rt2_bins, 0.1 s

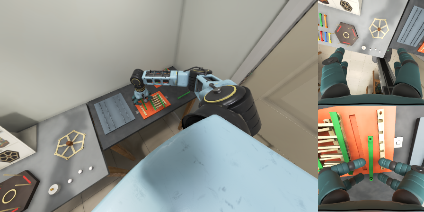R 478 -289 828, 0 0 -100, 36 93 0, 22, tips 19 -17 109, 19 21 110, -19 22 110, -19 -22 110. L 533 249 1180, 0 0 -100, 0 -100 0, 112, tips 19 66 131, 19 -66 131, -19 -66 131, -19 66 131. Base. Head -47 57. Camera 103 -52 1432, 38 -40 -84, -73 -69 0

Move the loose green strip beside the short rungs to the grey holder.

0 128 128 126 128 128 128 228 128 131 128 128 130 128 128 128 128 128 132 127 128 128 128 128 128 128 0 128 128 128 128 128 128 128 128 128 128 128 128 128 128 128 128 128
